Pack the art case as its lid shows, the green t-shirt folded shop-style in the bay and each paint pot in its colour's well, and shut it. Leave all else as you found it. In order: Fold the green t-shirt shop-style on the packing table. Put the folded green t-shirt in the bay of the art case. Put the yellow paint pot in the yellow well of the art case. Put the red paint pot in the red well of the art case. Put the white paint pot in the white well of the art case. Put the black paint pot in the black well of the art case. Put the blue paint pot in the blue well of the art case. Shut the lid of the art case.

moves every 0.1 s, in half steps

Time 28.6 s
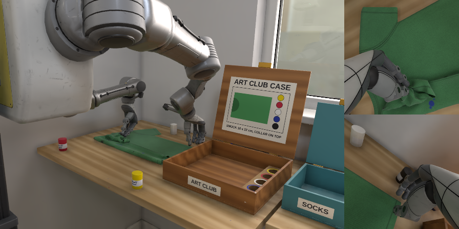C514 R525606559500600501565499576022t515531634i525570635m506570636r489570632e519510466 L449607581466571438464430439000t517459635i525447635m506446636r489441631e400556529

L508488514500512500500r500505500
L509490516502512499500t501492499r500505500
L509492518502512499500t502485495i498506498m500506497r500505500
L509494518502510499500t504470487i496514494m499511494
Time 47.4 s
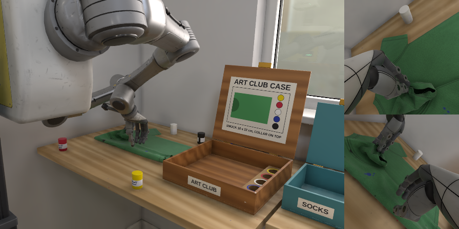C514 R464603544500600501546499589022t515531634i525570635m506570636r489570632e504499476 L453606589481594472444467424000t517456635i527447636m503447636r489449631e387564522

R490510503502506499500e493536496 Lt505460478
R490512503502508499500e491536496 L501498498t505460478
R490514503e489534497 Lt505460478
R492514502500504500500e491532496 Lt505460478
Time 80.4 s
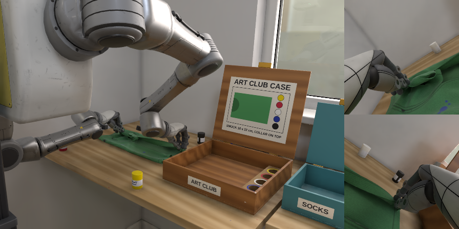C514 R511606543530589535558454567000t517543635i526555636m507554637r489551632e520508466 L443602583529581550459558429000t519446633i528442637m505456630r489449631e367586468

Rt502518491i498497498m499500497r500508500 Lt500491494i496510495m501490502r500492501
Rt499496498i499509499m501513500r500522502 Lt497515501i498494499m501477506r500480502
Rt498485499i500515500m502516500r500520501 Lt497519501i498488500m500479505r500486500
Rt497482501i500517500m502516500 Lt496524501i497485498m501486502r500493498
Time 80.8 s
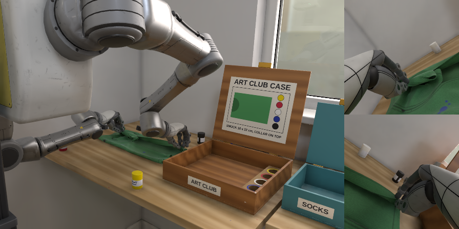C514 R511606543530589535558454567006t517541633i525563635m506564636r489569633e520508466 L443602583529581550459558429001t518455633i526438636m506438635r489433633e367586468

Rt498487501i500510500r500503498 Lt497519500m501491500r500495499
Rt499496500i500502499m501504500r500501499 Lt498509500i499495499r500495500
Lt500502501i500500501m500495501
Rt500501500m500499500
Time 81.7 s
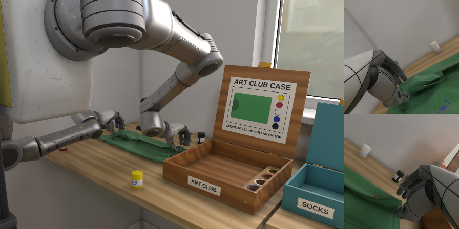C514 R510606543529590534559455568026t515529634i525572635m507572635r489572631e521508466 L443602582528583549459556428026t515470635i525429636m506428635r489428632e365585469

R485494483488498510500 L483490482489500505500e463492523
R487494485487498512500 L487490485488500508500e473492524
R493494490489500511500 L493488490488500508500e479490529
R496492493488500510500 L495484491488500508500e482490532
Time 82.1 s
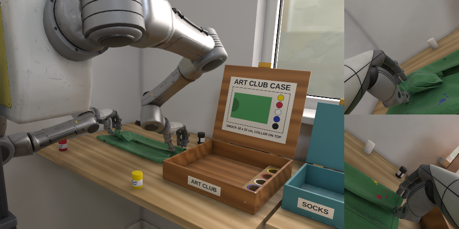C514 R507605540522594526561466571026t515529634i525571635m507572635r489572631e523504465 L440600579524588541457548424026t515470635i525429636m506428635r489428632e358583473

R496486495488500510500 L494480493488500508500
R498478494489500511500 L495478495488500508500
R501474496489500511500 L497474497488500508500
R501476496489500511500 L499474498489502505500
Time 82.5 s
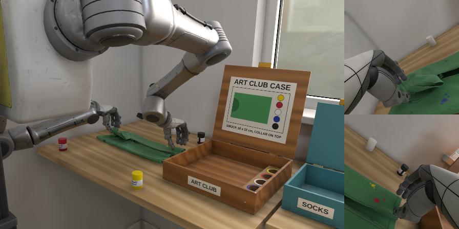C514 R507602539514597518563477574026t515529634i525571635m507572635r489572631e526499464 L438597578519592533454538419026t515470635i525429636m506428635r489428632e355581480

R501484498 L499484498493502504500
R499492498497500503500
hold
hold
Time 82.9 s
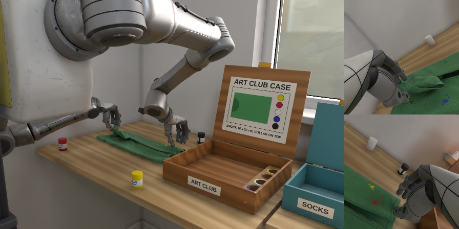C514 R506600539511598514564482574026t515529634i525571635m507572635r489572631e527497464 L438595578517594530453535419026t515470635i525429636m506428635r489428632e355581483

hold
hold
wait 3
R489498505497498503500 L506498507498500501500
R478498512491496507500 L513500515t499503500i500496500m500497500r500497500
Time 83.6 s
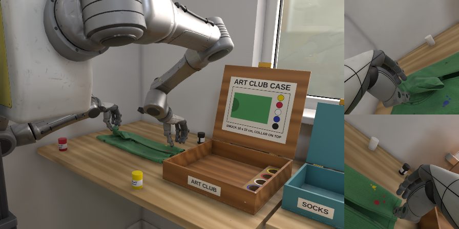C514 R505600540509599512564485576026t515529634i525571635m507572635r489572631e527497464 L439595579517594529453534418026t515470635i525429636m506428635r489428632e355580484

R475498515490496509500 L513502517497500503500t499507500i500493500m500493500r500493500
R475498515490496509500 L513502515497500503500t498510500i500490500m500490500r500490500
R473498516490496509500 L512502513497500503500t499509500i500491500m500491500r500491500
R473498514490496509500 L512502513496500501500
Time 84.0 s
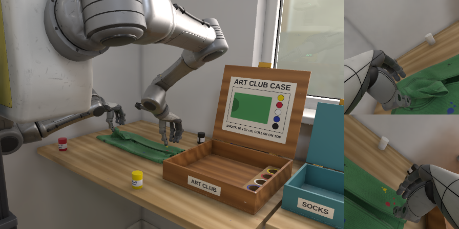C514 R499600543503600504562495578026t515529634i525571635m507572635r489572631e523498466 L442596583515595526452531418046t513480635i525418636m506418635r489417632e358580489

R475498513490496509500 L513504515494500502500
R475498513490496509500 L513506515495500504500
R473498514490496509500 L513506515495500504500
R473498516490496509500 L512506513493500504500
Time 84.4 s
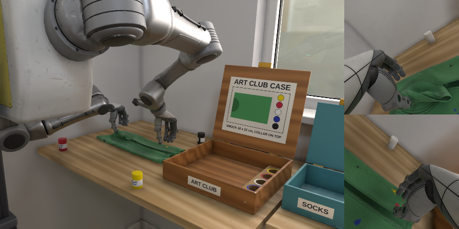C514 R493600547496600496560506580026t515529634i525571635m507572635r489572631e520500468 L444599587514597522452526416049t513482635i525416636m506416635r489416632e362579494

R473498516490496509500 L512508513493500504500
R477500513490496509500 L512510513495500504500
R485498506
L502498499
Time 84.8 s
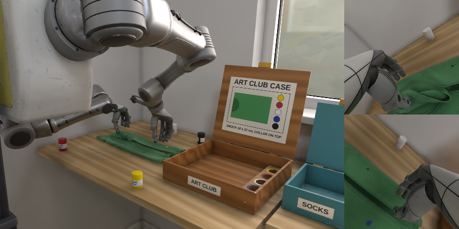C514 R488601549492599490558513581026t515529634i525571635m507572635r489572631e516503469 L446601589511598518451522415049t513482635i525416636m506416635r489416632e365578498

hold
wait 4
L501498498
hold
hold
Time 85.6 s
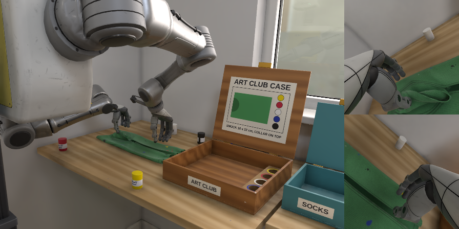C514 R488600549492599490558513581026t515529634i525571635m507572635r489572631e516503469 L446601589511598519451522415049t513482635i525416636m506416635r489416632e365578498

hold
R499502498498500501500 L496498501491494505500
R500506500497502503500 L491498505480490510500
R500508500497502503500 L491496505476488511500
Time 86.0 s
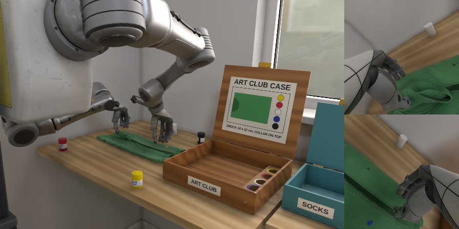C514 R488602550490599488558515580026t515529634i525571635m507572635r489572631e516504470 L445601590506599510455512411049t513482635i525416636m506416635r489416632e367577501

R500508500497502503500 L493494504478488510500
R498508501495502504500 L493496504478488510500
R499506498495502504500 L495496504478488510500
R499508498497502503500 L497496503478488510500
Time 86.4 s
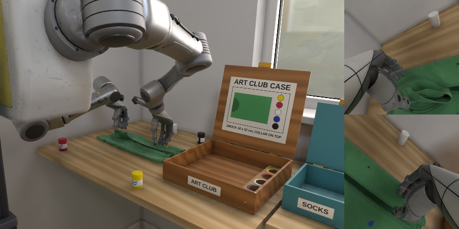C514 R488604550488598485559520578026t515529634i525571635m507572635r489572631e514507470 L443601590499600493463493407049t513482635i525416636m506416635r489416632e373574508

R499508498497500505500 L499498502478488510500
R500508500497500503500 L501500502477488508500
R502508499497502503500 L501504502477488508500
R499508498497502503500 L501512502477488508500
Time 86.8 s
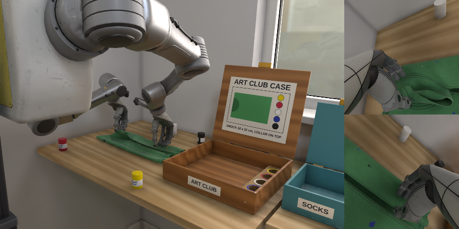C514 R488606550485597482559524577026t515529634i525571635m507572635r489572631e513510470 L443603591495597475473475407049t513482635i525416636m506416635r489416632e380571514

R499508498497502503500 L502518501479488506500
R503504503 L505512505487494504500
R508498508 L508502508
R510496507 L509498510
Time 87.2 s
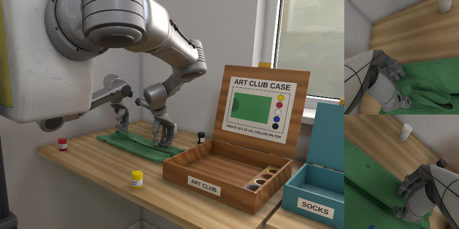C514 R489607552484597480559525577026t515529634i525571635m507572635r489572631e511512470 L444606592493594467477466409049t513482635i525416636m506416635r489416632e385568517

R510496507 L511498509
R511498509 L511498509
R511498509 L511496509
R510498507 L509496510
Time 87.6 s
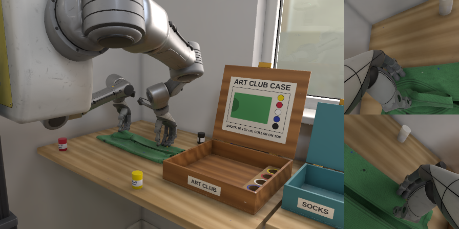C514 R491607555484597480559525577026t515529634i525571635m507572635r489572631e509513470 L446606595493594467477466409049t513482635i525416636m506416635r489416632e388566519

R510498507 L509496510
R508498508 L511498509
R508498508 L511498509
R510498507 L511498509
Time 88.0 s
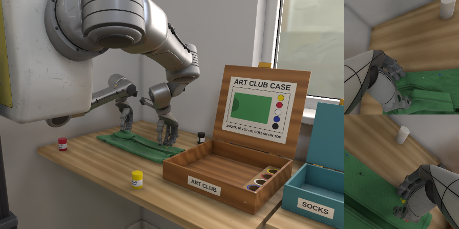C514 R494607557484597480559525577026t515529634i525571635m507572635r489572631e506515471 L448606598493594467477466409049t513482635i525416636m506416635r489416632e390564521

R510498507 L508498508
R507496502 L505496505
R501496498
hold
hold
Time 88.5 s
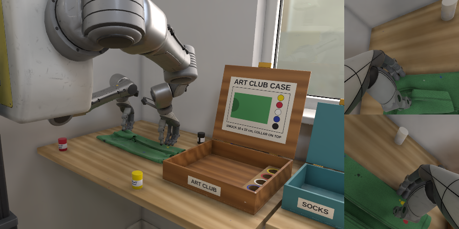C514 R495607558484597481559525577026t515529634i525571635m507572635r489572631e505515471 L449606599493594467477466409049t513482635i525416636m506416635r489416632e391563523

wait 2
R499494496t500499500i500501500m500501500r500501500
R501484498504500499500t499496500i500505500m500505500r500505500 L501492496502500499500
R502474501505500496500t499492500i500508500m500508500r500508500 L500488494504502499500
R501474502505500495500t498491500i500510500m500510500r500510500 L498486492504502499500
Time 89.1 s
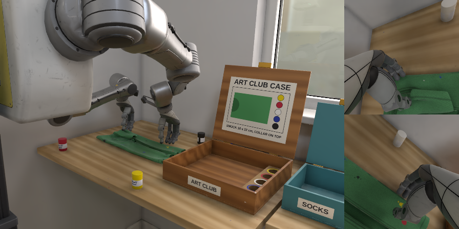C514 R495605559485597483559523577034t514526634i525576635m507576635r489577631e507513471 L449605599494595468476468408049t513482635i525416636m506416635r489416632e391564522

R498478501505500495500 L498486492504502499500
R498482501507500496500m500503500r500503500 L498486494504504499500
R498488501507500496500 L498486494504504499500
R496494499507500496500 L498486494504504499500
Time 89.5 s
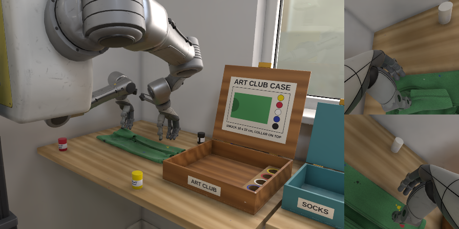C514 R495602560489599487560517578047t513519634i525583635m507583635r489583631e508510472 L449602598494596471474471408049t513482635i525416636m506416635r489416632e389565521

R494496500505500496500 L496486495506502498500
R493496498505500495500 L498486494506502498500
R493498498507500494500 L498486494504504499500
R491500498507500496500 L498486494504504501500
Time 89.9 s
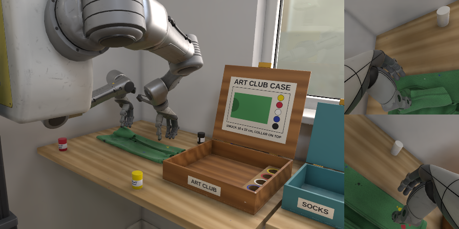C514 R494601561492599492561511579047t513519634i525583635m507583635r489583631e508508472 L449600597494597475472475408049t513482635i525416636m506416635r489416632e387566520

R491504498505500496500 L498488494504502501500
R493502496503500497500 L499490496
hold
R499496496
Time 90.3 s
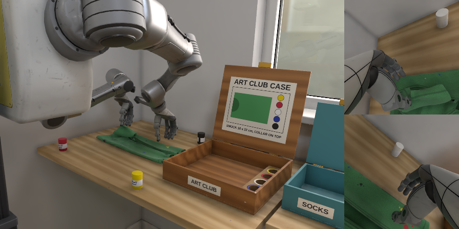C514 R492602561494600494561508579047t513519634i525583635m507583635r489583631e507508473 L448598597494597477471476407049t513482635i525416636m506416635r489416632e386566520

hold
R499498496
R499506496
R501514496
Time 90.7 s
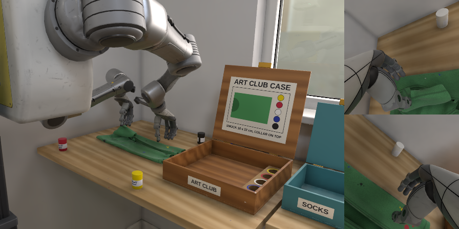C514 R492603561494600494561508579047t513519634i525583635m507583635r489583631e506508473 L448598597494597477471476407049t513482635i525416636m506416635r489416632e386566520

R501518496
R501518496
R501516496e488530495
R499516496e490534494
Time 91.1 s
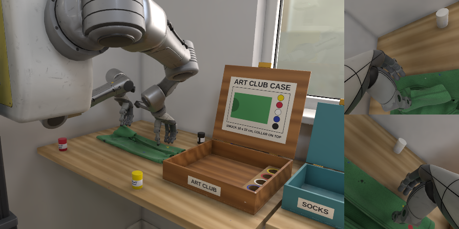C514 R492608561494600494561508579047t513519634i525583635m507583635r489583631e505512472 L448598597494597477471476407049t513482635i525416636m506416635r489416632e386566520

R502512499e487528497 L501498496
R505504505e485522498
R510498507e483518499
R510498507e482516501
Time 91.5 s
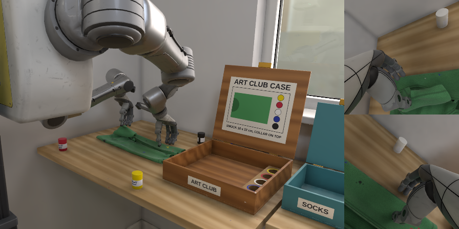C514 R494609563494600494561508579047t513519634i525583635m507583635r489583631e503517472 L448598597494597477471476407049t513482635i525416636m506416635r489416632e387566520

R510498507e480516502
R508498508e480516502
R508498508e476514503 Le498494507
R510498507e474514503
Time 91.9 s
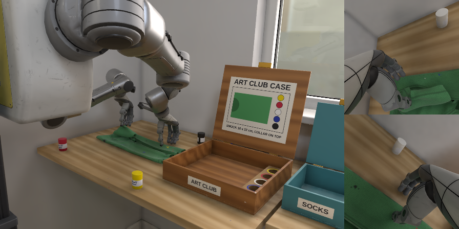C514 R496609566494600494561508579047t513519634i525583635m507583635r489583631e500519472 L448598597494597477471476407049t513482635i525416636m506416635r489416632e386566520

R510498507
R510498507
R510496507
R510496506
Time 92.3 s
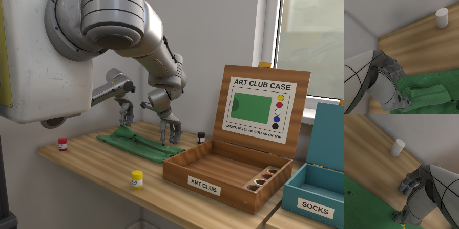C514 R498610569494600494561509579047t513519634i525583635m507583635r489583631e494520473 L448598597494597477471476407049t513482635i525416636m506416635r489416632e386566521

R506496500
hold
R502496493
hold
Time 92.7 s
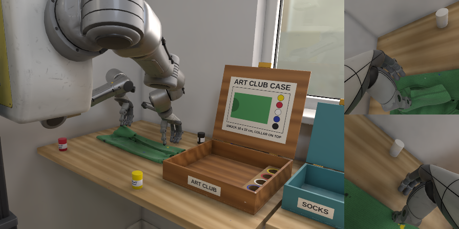C514 R499610569494600494561508579047t513519634i525583635m507583635r489583631e492521473 L448598597494597477471476407049t513482635i525416636m506416635r489416632e386566521

hold
R494488493502500499500
R489480489503500497500
R489478482503500497500
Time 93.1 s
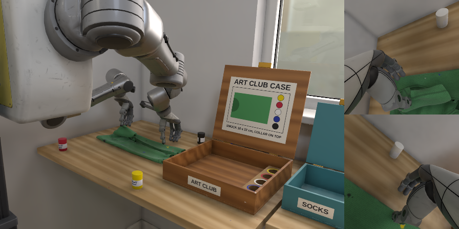C514 R498608569496600496561506579047t513519634i525583635m507583635r489583631e496519473 L448598597494597477471476407049t513482635i525416636m506416635r489416632e386566521

R488482480
R485488483502500499500
R482492486503500497500
R479496483503500497500e507506496
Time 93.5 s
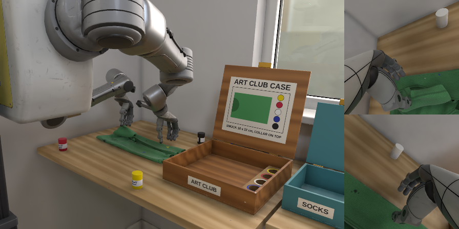C514 R495606566498600498561503579047t513519634i525583635m507583635r489583631e502517472 L448598597494597477471476407049t513482635i525416636m506416635r489416632e386566521

R478500481e507512494
R483502484502500499500e501514496
R489502491e495514497
R494508493502500499500
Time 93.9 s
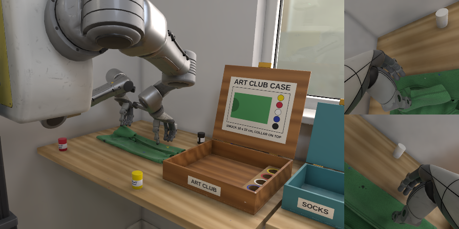C514 R491607564498600500561501579047t513519634i525583635m507583635r489583631e504518470 L448598597494597477471476407049t513482635i525416636m506416635r489416632e386565521

R496516495
R499514496
hold
hold
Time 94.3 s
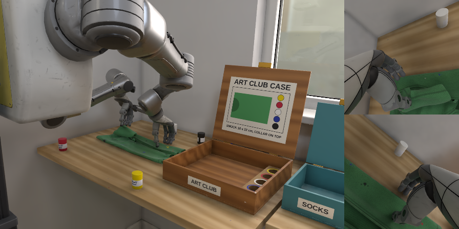C514 R491610564498600500561501579047t513519634i525583635m507583635r489583631e503520470 L448598597494597477471476407049t513482635i525416636m506416635r489416632e386565521

hold
hold
R502496499
R505496503
R505498505
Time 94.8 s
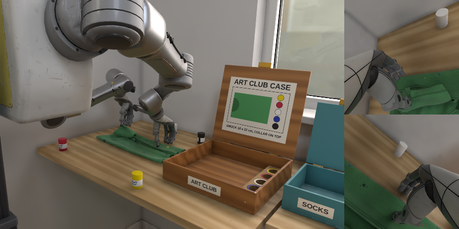C514 R492610565498600500561501579047t513519634i525583635m507583635r489583631e502520470 L448598597494597477471476407049t513482635i525416636m506416635r489416632e386565521

R507498504
R507496504
R507496504
R507498504
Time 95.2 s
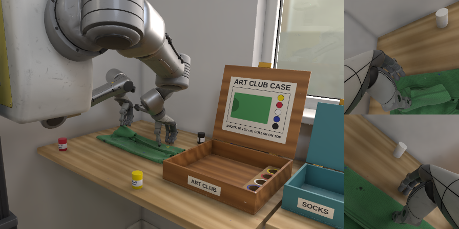C514 R493610567498600500561501579047t513519634i525583635m507583635r489583631e500521471 L448598597494597477471476407049t513482635i525416636m506416635r489416632e386565521

R507498502
R507498502
R507496502
hold
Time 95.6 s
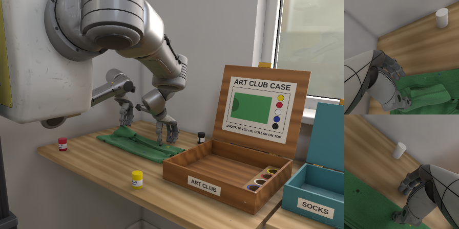C514 R495610568498600500561501579047t513519634i525583635m507583635r489583631e498521472 L448598597494597477471476407049t513482635i525416636m506416635r489416632e386565521

R501496498
hold
hold
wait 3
R500494494
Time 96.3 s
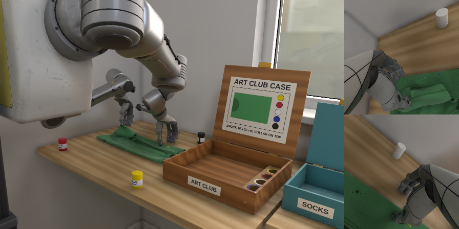C514 R495610569498600500561501579047t513519634i525583635m507583635r489583631e497521472 L448598597494597477471476407049t513482635i525416636m506416635r489416632e386565521

hold
hold
hold
R499474490501500498500 L499498490498500501500t501494500i500504500m500503500r500504500
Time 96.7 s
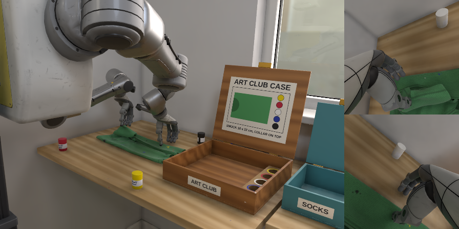C514 R495610568498600500561501579047t513519634i525583635m507583635r489583631e498521472 L448598597494597477471476407049t513482635i525416636m506416635r489416632e386565521

R498452486 L500498484494500502500t502490500i500508500m500507500r500507500
R498448480 L503500481492500502500t502488500i500510500m500510500r500510500
R499458473502500499500 L503500482492502502500t502489500i500511500m500511500r500511500
R500464471 L500502484492500502500t501496500i500506500m500511500r500506500
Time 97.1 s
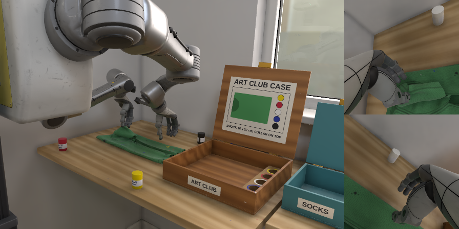C514 R495601565500600502561499579047t513519634i525583635m507583635r489583631e509514470 L449599594492596472471471409027t515470635i525427636m506426635r489426632e387566520

R500470471498502501500 L498502486492500502500t501496500i500506500m500505500r500506500
R499472467 L501504487492500502500t500499500i500502500m500500499r500505500
R500474463498502501500 L501506487492500502500t501485495i499510497m500502498r500507500
R501476458 L499508490494500502500t503473490i498516495m500507498r500506500
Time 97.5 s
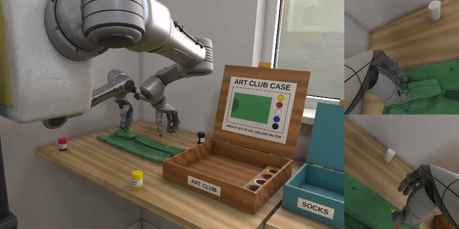C514 R495595559500600502562499578047t513519634i525583635m507583635r489583631e517509467 L448601591491594466471465411015t516464634i525433635m506431634r489433632e388566520

R499476452500502500500e536490482 L500508492496500501500t503475490i498515495m500508498
R500480448 L500510492t500487495i499507498m500505499
R501484444498502501500 L500512492t500492497i500506498m500501500r500502500
R500486442 L498514494t499497499i500504499m500499501
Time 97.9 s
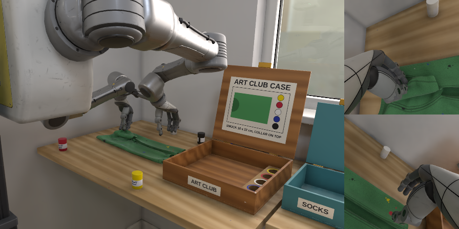C514 R495591548500600502563498577047t513519634i525583635m507583635r489583631e526506463 L448603590490593465472463411000t518453631i524439634m506438633r489438632e388566519

R500488440498502501500 L499518496t499500500i500502499r500502500
R501490435498504501500 L499522496t499502501i500501500m500499501
R501492435 L499520496t499503502i500500501m500499501r500501500
R500496456 L499510496500500500500t499504502i500499501m500498501
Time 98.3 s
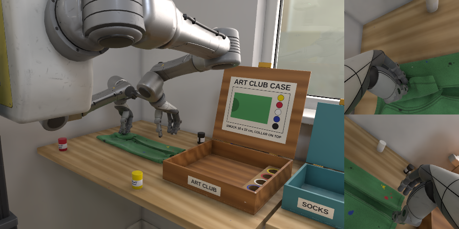C514 R495589535500600502565498576047t513519634i525583635m507583635r489583631e534503458 L448608589490593464472463411001t518456632i524439634m506437634r489439632e387567518

R501498481 L499502496m500499501r500501500
Lt499502501r500502500
hold
Lt499502500
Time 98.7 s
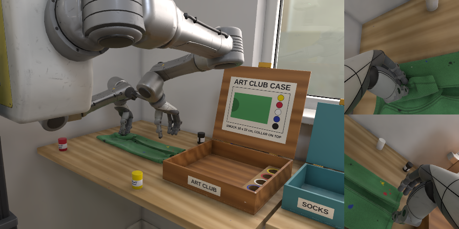C514 R495589534500600501565499576047t513519634i525583635m507583635r489583631e535503457 L448609589490593464472463412005t517459634i524439635m506436635r489441632e387567518

hold
R499498498
R499500498
hold
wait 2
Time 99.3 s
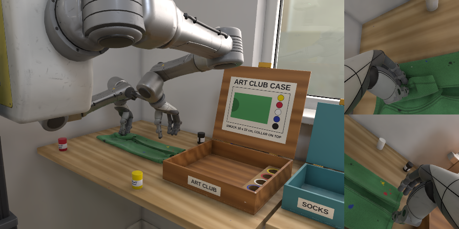C514 R495589534500600501565499576047t513519634i525583635m507583635r489583631e534503457 L448609589490593464472463412006t517460633i524439635m506436635r489442632e387567518

Lt497520501
Lt495529501
Lt495531501
Lt497522499
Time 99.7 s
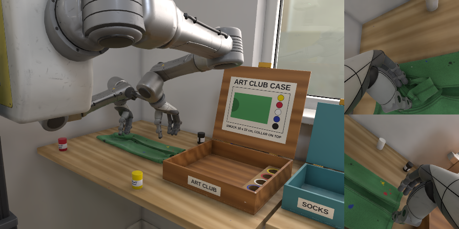C514 R495589534500600501565499576047t513519634i525583635m507583635r489583631e534503457 L448609589490593464472463412035t512489635i524439635m506436635r489442632e387567518

hold
hold
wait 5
Lt499509500
Lt498510500
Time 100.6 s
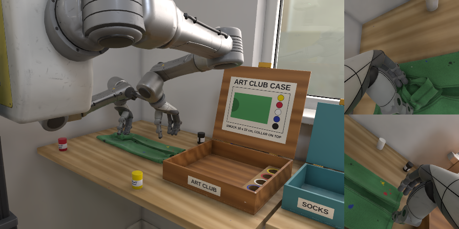C514 R495589534500600501565499576047t513519634i525583635m507583635r489583631e534503457 L448609589490593464472463412045t511498634i524439635m506436635r489442632e387567518

Lt498510500
Lt499510498
Lt499509497
hold
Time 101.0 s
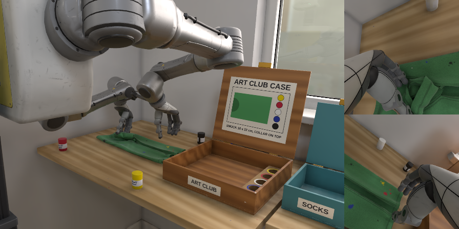C514 R495589534500600501565499576047t513519634i525583635m507583635r489583631e534503457 L448609589490593464472463412057t509511633i524439634m506436635r489442632e387567518

hold
hold
hold
Lt500501500
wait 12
L501500498
